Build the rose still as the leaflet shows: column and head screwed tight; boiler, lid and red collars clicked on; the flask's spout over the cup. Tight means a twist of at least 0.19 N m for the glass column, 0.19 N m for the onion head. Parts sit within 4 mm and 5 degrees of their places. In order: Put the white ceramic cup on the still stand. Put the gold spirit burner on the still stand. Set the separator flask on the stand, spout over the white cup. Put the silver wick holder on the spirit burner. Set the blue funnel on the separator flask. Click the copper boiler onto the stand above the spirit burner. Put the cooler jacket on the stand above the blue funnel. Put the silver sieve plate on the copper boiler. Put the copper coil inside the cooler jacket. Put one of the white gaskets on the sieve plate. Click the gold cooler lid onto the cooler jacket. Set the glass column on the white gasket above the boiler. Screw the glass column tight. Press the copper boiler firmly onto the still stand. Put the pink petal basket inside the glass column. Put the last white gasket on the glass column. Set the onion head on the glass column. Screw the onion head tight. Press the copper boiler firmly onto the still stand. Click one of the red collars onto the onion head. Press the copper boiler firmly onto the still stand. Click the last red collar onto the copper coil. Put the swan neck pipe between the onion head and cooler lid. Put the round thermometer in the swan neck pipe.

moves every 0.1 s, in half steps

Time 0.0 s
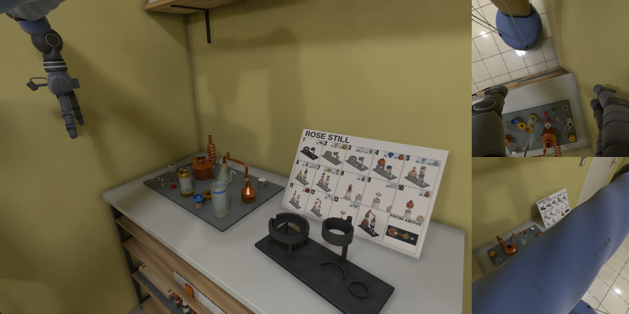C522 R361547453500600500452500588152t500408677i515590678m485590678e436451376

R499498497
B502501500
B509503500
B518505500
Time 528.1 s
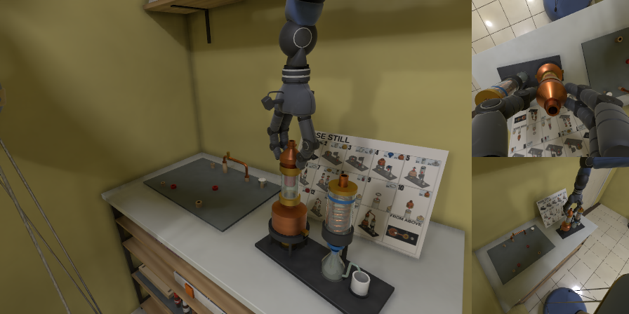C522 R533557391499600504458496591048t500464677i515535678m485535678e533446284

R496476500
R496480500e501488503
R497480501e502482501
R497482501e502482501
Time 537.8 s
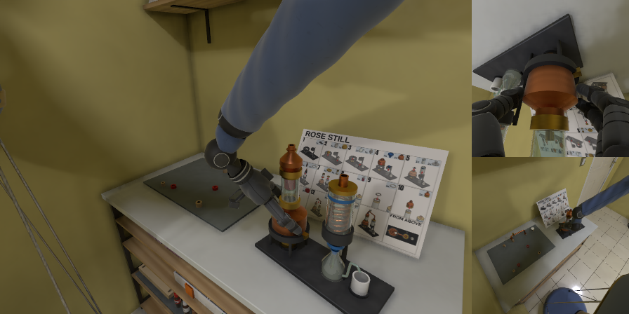C522 R532602391564576512484498599094t500441677i515557678m485557678e533471302

Rt500504500i500495500m500495500
Ri500495500m500495500
Rt500502500i500498500m500497500
Rt500510500i500492500m500491500
Rt500518499i500486499m500486499
Rt500521498i500484499m500484499
Rt500522497i500483498m500483498
Ri500483498m500482498
R495496502
Rt500521498
hold
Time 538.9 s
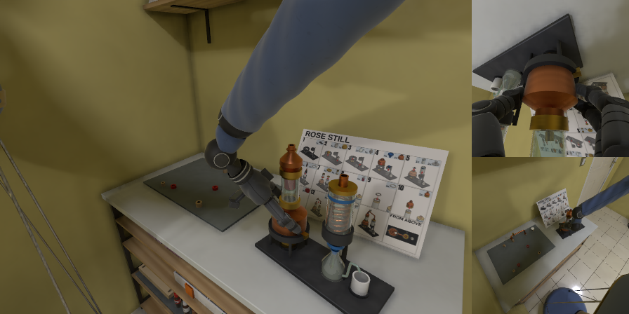C522 R532602391564576512484498599086t500444677i515552678m485552678e533471302

hold
R495498502
hold
R496500500
R496502500
R496504500
hold
R497496501
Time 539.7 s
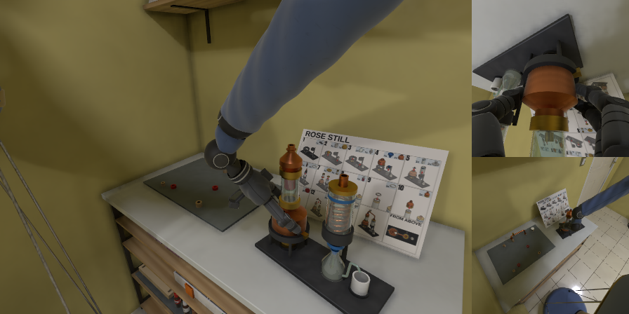C522 R531602391564576512485498599086t500443677i515552678m485552678e533472302

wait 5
R496496500
hold
R496494500
hold
hold
R496492500
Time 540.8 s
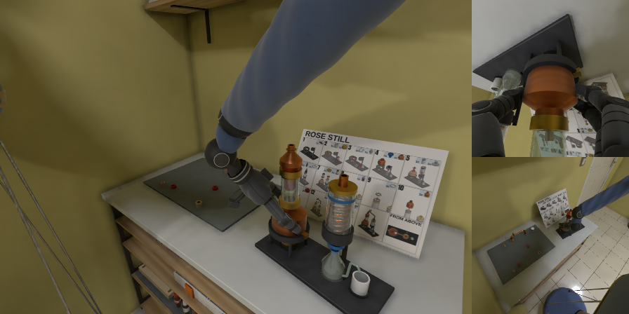C522 R531602391563576512485498599086t500443677i515552678m485552678e533472302

hold
hold
hold
hold
R496490500
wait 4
R496494500
R495496502t500516499i500487499m500487499
R495498502t500506500i500496500m500496500
Rt500499500i500501500m500501500
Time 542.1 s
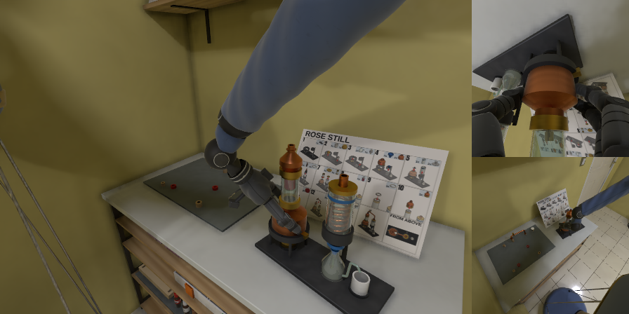C522 R531602391564576512485498599087t500443677i515552678m485552678e533472302

Rt500498500i500502500m500502500
Rt500497500i500503500m500503500
Rt500496500i500504500m500504500
R496496500t500488500i500513500m500513500
Rt500492500i500511500m500511500
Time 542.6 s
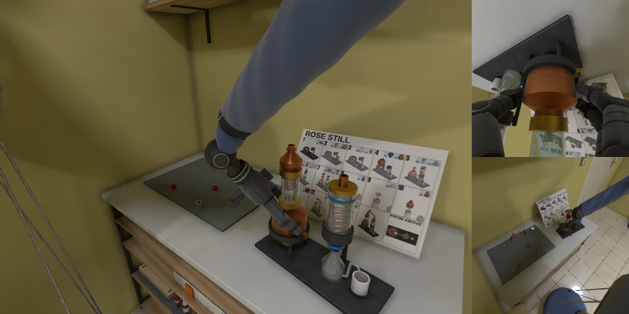C522 R531602391564576512484498599099t500437677i515558678m485558678e533472302

hold
hold
hold
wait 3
R492490498
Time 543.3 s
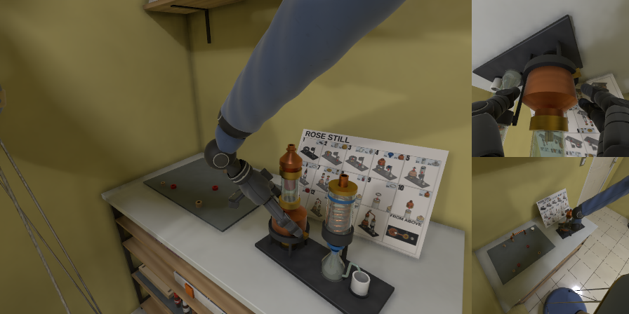C522 R531602391564576512484498599112t500432677i515566678m485566678e533472302

R486482497
R479474497
R474468498t500501500
R468462497498500504500
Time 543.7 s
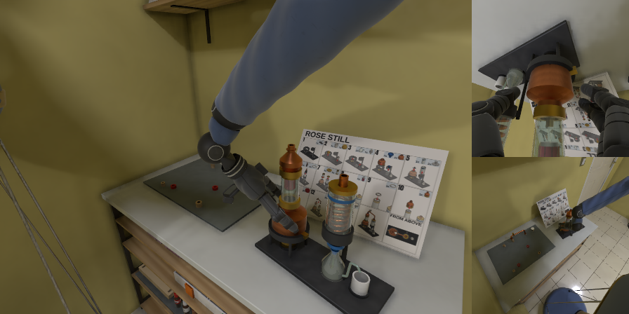C522 R527597391563577512484498599111t500432677i515566678m485566678e533473301

R464458496496498507500t500502500i500499500m500499500e502494505
R464456496496498513500e504482500
R464456500494498517500t500504500i500496500m500496500e505476494
R467460504492496521500t500505500
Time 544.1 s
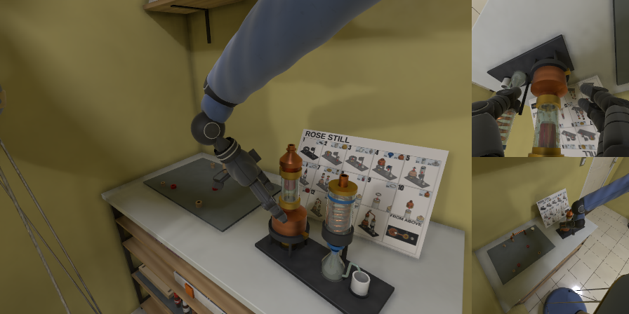C522 R520588390554583511482499598107t500435677i515564678m485564678e533470301

R466466510492494525500t500502500
R466476519490492529500t500502500i500496500m500495500
R467480531492488530500t500506500i500495500m500495500
R470486539492486530500t500503500i500495500m500495500
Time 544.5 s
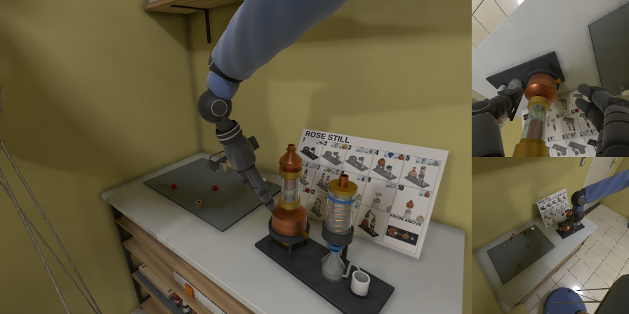C522 R513584394536593509475500597097t500440677i515559678m485559678e534465300

R470492543493486528500t500506500i500495500m500495500
R469498549492486525500t500507500i500495500m500495500
R465504556493486523500t500509500i500495500m500495500e507502544
R463508562495488520500t500508500i500495500m500495500e507506553
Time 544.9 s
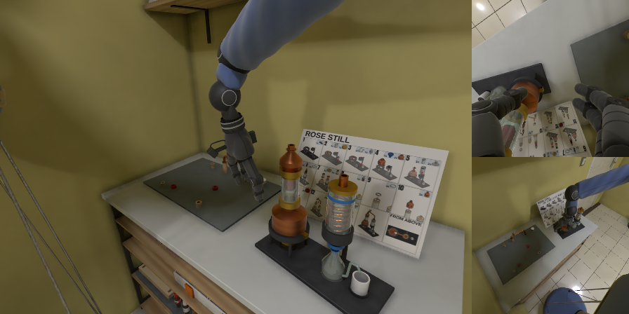C522 R506585405519598507465500594084t500447677i515554678m485554678e536465308

R463512566496490516500t500504500i500491500m500491500e504514560
R463516571497492514500t500504500i500495500m500495500e500520567
R463518575496492512500t500504500i500492500m500492500
R460520576497492510500t500505500
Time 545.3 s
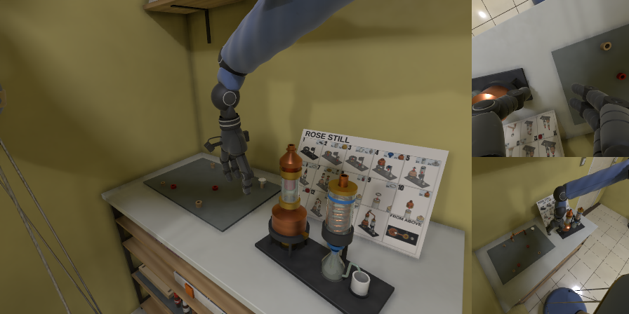C522 R499589421509599505459499591071t500453677i515546678m485546678e536469324

R459520578497492510500t500505500i500495500m500495500
R460520576497492510500t500505500i500495500m500495500
R460518576498492508500t500505500i500495500m500495500e488522574
R459522578499494506500t500505500i500495500m500495500e484522577
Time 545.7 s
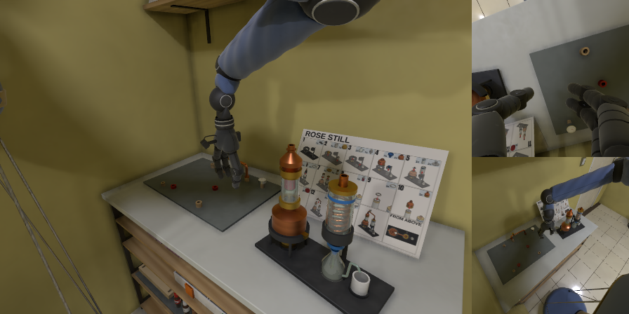C522 R490594437502600503454498589059t500458677i515540678m485540678e534474341

R459524578500496504500t500505500i500495500m500495500e482524578
R460526576500496504500t500505500i500495500m500495500
R464528578t500505500i500495500m500495500
R465528579i500498500m500498500
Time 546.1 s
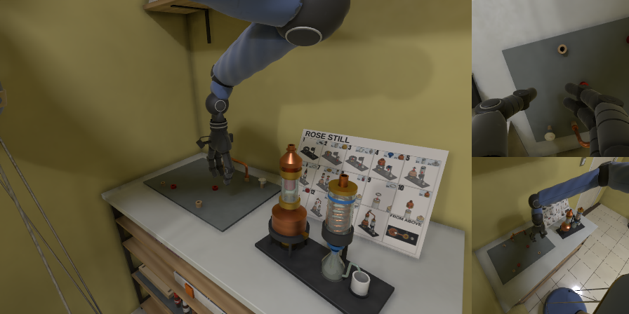C522 R483601454499600502452497588048t500464677i515535678m485535678e529480359

R465526576t500508498i500494499m500494499
R466526573t500503500i500498500m500498500
R468530569t500507499i500494499m500494499e467522566
R471536559t500500501i500499500m500499500e469520558
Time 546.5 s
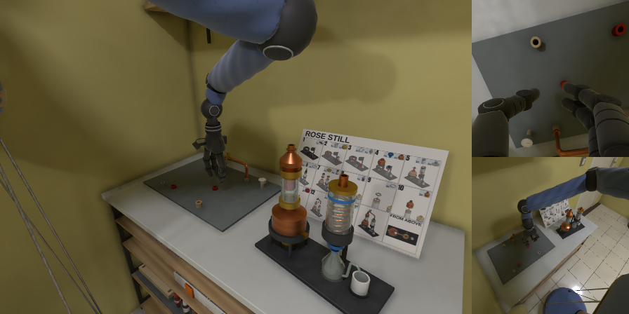C522 R476608470499600502452497588038t500470676i515531677m485531678e522485375

R475536550t500498500
R482534536t500496501i500501501m500501501
R486528524
R489522513
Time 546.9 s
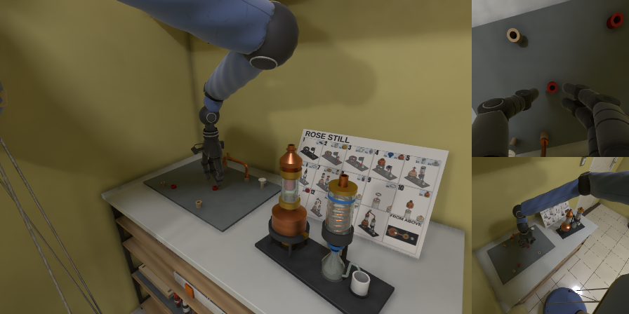C522 R473615477499600502452497588042t500467677i515531678m485531678e516490384

R492514507
R496506504
hold
R498498499
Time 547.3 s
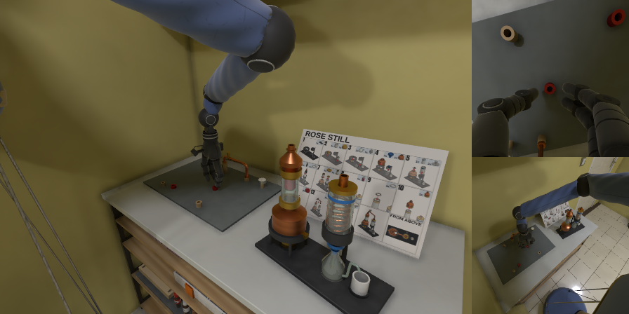C522 R472617478499600503452497588042t500467677i515531678m485531678e515491385

hold
hold
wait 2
R498500499t500501500i500499500m500499500
R498504499
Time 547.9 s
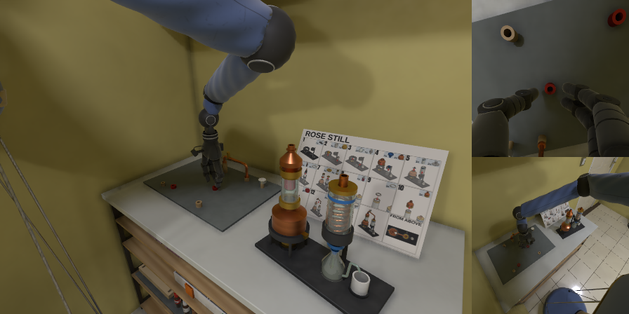C522 R473618478499600503452497588041t500467677i515531678m485531678e515491384

R499508497502500501500
R497510496t500501500m500499500
R498510495t500501500i500499500
R496510498
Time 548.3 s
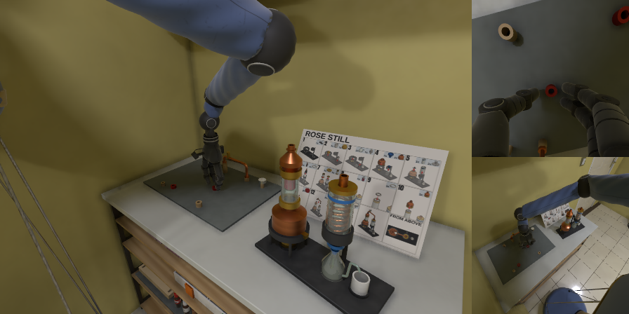C522 R473620477498600504452496588039t500468677i515530678m485530678e515493383

R498508499500502500500
R497508501
R498506499
R498504499
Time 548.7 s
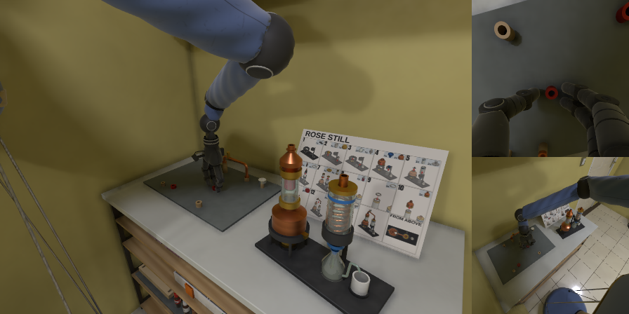C522 R473622477498600504453496588039t500469677i515530678m485530678e514494383

R498504499
hold
hold
R497500501
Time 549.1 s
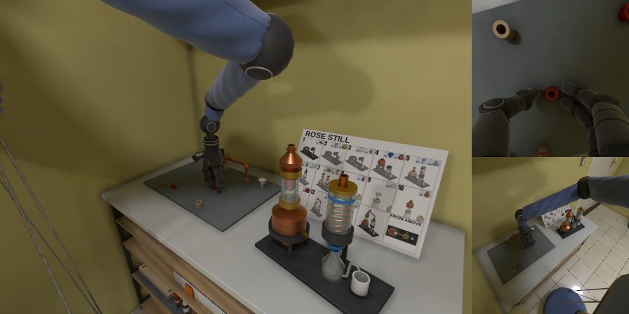C522 R473623477498600504453496588039t500469677i515530678m485530678e514494383

hold
R498500499
R498498499
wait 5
Rt500501500i500499500m500499500
hold
Rt500505500i500495500m500494500
Rt500505500i500495500
Rt500505500i500495500m500494500
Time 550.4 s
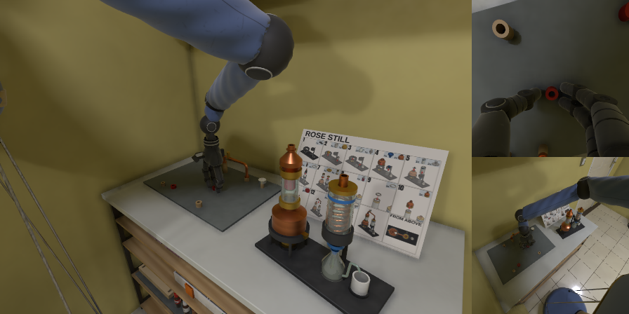C522 R473623477498600504453496588031t500472677i515526678m485526678e514495383

Rt500505500i500495500m500494500
Rt500505500i500495500m500494500
Rt500505500i500495500m500494500
Rt500505500i500495500m500494500
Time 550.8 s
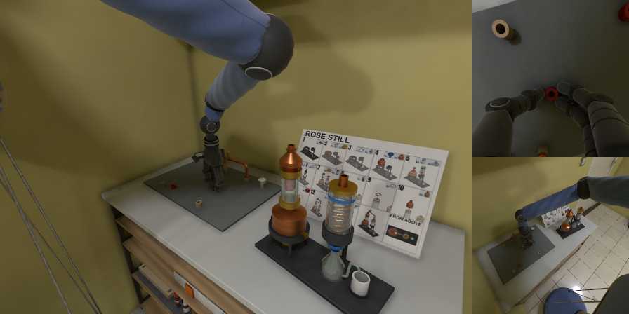C522 R473623477498600504453496588019t500478677i515521678m485519678e514495383

Rt500505500i500495500m500494500
Rt500500499i500495500m500499500
Ri500494500m500500499
Rt500504499i500498499m500496498
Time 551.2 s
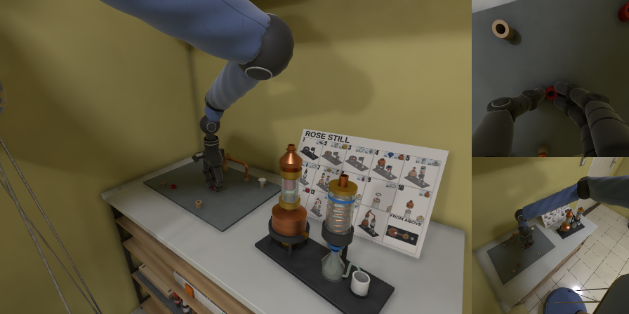C522 R473623477498600504453496588016t500479677i515516679m485518679e514495383

Rt500508498i500498498m500493498
Ri500500499
Ri500498499
R497496501
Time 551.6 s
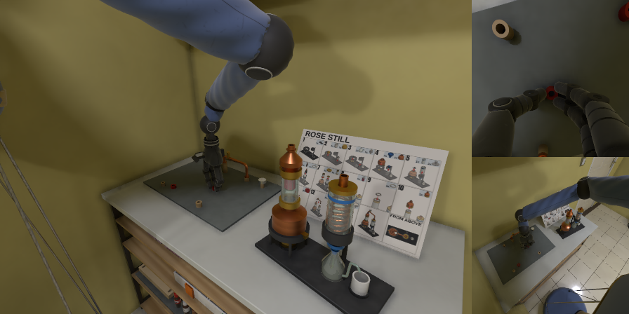C522 R473623477498600504453496588012t500481676i515516678m485516678e514495383

R497492501i500497499
R498486499
R500482500
R499480502i500497499m500497499
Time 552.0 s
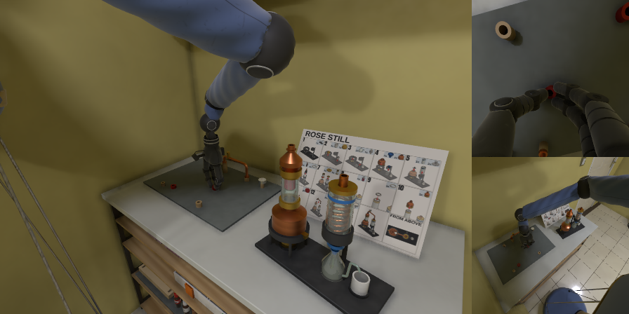C522 R473621477498600504453496588005t500485675i515514677m485512677e515494383

R496480503t500501500i500499500
R496482500t500498502i500501501m500501501
R498500499t500501502i500498501m500497501
Ri500497501
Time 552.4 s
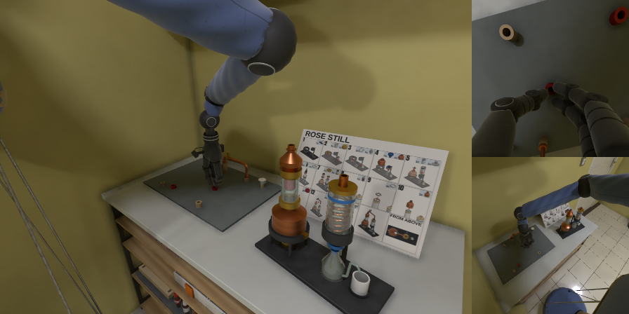C522 R473619477498600504453496588005t500485676i515514678m485512678e515493383

Rt500504500i500496500m500495500
Rt500505500i500495500
Rt500501500i500499500m500499500
Rt500501500
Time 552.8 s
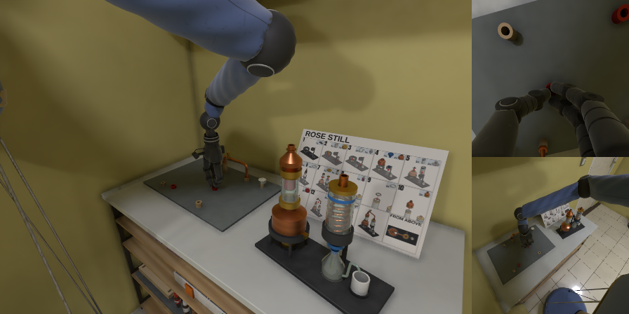C522 R473620477498600504453496588000t500490677i515509678m485507678e515493383

Rt500489504i500512504m500511504
Rt500468508i500530508m500533508
Rt500444507i500562505m500563505
Rt500438500i500568497m500568498
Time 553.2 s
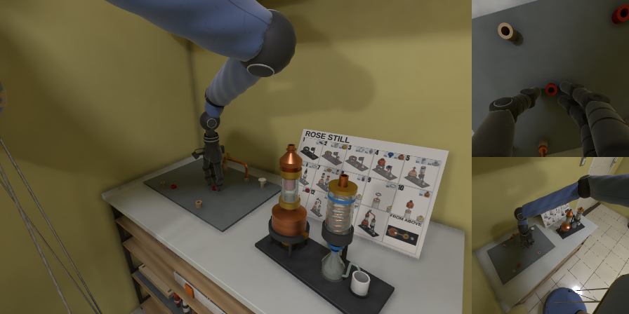C522 R473620477498600504453496588055t500460685i515538686m485537686e515493383

Rt500453494
Rt500472492i500526493m500527493
Rt500485494i500511496m500512495
Rt500492497
